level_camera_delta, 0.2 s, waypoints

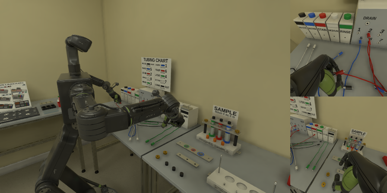R 113 375 735, -27 90 35, 78 0 62, 17, tips 17 25 106, 17 69 108, 7 44 74, -10 41 66, -21 39 60. L -254 508 1468, 34 86 -38, -30 -28 -91, 2, tips 17 -34 106, 18 -57 108, 7 -45 63, -10 -42 56, -22 -42 51. Base. Camera 1445, 0 28 96, 100 1 0

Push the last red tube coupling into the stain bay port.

R501500500500500500501t500500501i500501499m500500499r500500499l500500500 L500510570494455501499t502484491i504516490m500501501r500500500l500500500 B500500499
